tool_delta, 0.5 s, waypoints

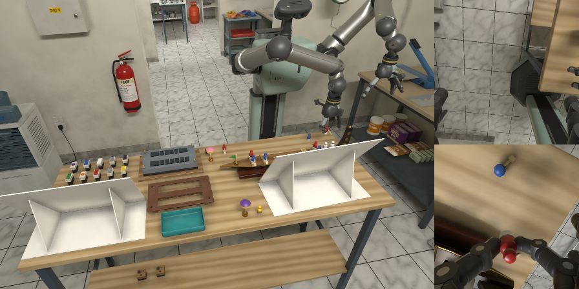R 513 743 1144, -1 100 0, 79 1 61, 12, tips 0 -14 144, 23 78 145, 0 15 146, -23 78 145. L 749 584 1201, 0 100 0, -98 0 -20, 126, tips 0 76 145, 23 -102 129, 0 -74 147, -23 -102 129. Base. Camera 850, -2 58 81, 100 3 0

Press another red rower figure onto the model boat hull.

R527450483500503433488t500516492i500500500m500473487r500500500 L500500500500500500500t500500500i500499499r500499499 B500500500
